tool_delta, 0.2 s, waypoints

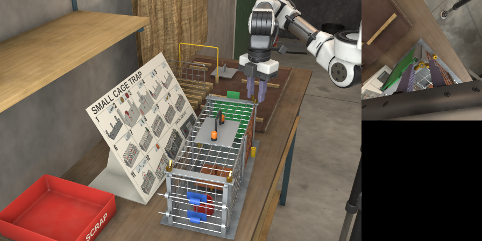R 217 550 1068, 0 100 0, 66 0 -75, 31. Base. Camera 732, -1 51 86, 100 2 0

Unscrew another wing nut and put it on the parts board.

R499501500501500446469 B500499500
